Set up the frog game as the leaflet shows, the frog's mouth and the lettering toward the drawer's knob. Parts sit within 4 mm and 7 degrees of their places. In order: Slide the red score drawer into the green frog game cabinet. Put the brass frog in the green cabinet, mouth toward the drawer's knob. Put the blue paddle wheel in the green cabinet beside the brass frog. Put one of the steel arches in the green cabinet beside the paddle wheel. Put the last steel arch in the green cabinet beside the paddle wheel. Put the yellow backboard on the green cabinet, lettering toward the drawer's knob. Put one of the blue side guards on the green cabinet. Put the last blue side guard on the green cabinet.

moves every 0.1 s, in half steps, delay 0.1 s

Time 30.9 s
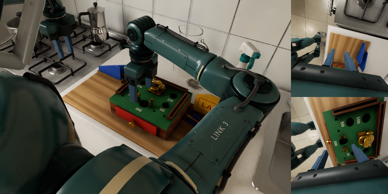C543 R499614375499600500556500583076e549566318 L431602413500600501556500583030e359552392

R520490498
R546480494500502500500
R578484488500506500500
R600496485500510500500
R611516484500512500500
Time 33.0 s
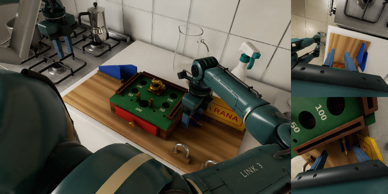C543 R544641368499600500570500571080e564577296 L431602413500600501556500583030e359551392

R498526499
R500514500
hold
hold
R500500500500500500460
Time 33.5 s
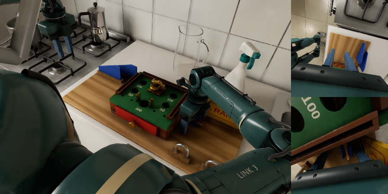C543 R544647368499600500571500571080e563580296 L431602413500600501556500583030e359551392

R500500500500500500460
R500500500500500500460
R500500500500500500460
R500500500500500500460
R500500500500500500460
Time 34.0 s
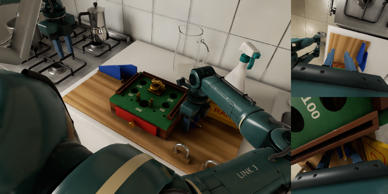C543 R544647368499600500571500571050e563580296 L431602413500600501556500583030e359551392

R500500500500500500460
hold
hold
hold
R500484500
R500470500
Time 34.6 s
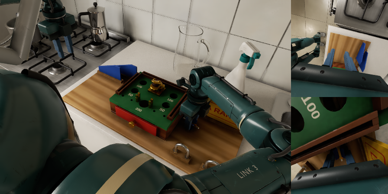C543 R544647368499600500571500571030e563580296 L431602413500600501556500583030e359551392

R500460500
R500456500
R498442499500498500500
R496424501500496500500
R489406503500494500500e502456507
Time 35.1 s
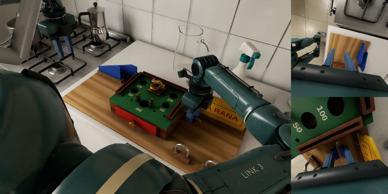C543 R544636368499600500570500571030e564576295 L431602413500600501556500583030e359551392

R479396506500492500500e497450516
R462396513500490500500e490450524 Le500502500
R442408514497490501500e481454538
R420436520498490499500
R401464526500490500500
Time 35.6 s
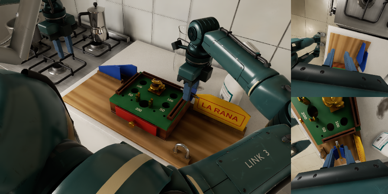C543 R536610370499600500565500576030e563564300 L431602413500600501556500583030e359551392

R393502530500488500500
R398528529499488502500
R409548526499492502500
R425554521502494501500
R449550513e475520525
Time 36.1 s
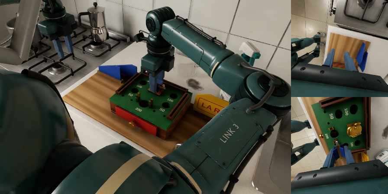C543 R509611377499600499557501582030e551564316 L431602413500600501556500583030e359551392

R472540508e488514511
R489534503
R498526499
R500512500
hold
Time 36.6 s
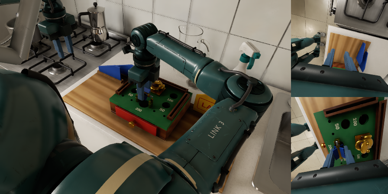C543 R502621379499600500556500583030e548569320 L431602413500600501556500583030e359551392

R500500500
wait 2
R501504498
R501508496
R501508496
R501506498
